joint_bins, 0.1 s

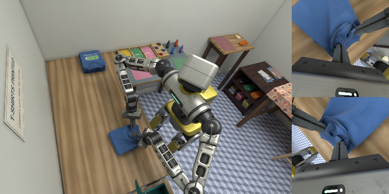R joints 67 53 -90 134 -113 58 32, 305 -68 50, 7 47 -88, 77 -59 -25, 3. L joints 58 41 -81 130 -116 67 34, 306 20 51, 5 -47 -88, -79 -56 26, 4. Torso joints 383. Base. Camera 609 357 1028, -40 -48 -78, -87 48 15

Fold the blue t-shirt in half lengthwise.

128 128 128 125 130 127 125 13 128 128 128 126 129 127 125 13 128 128 128 128
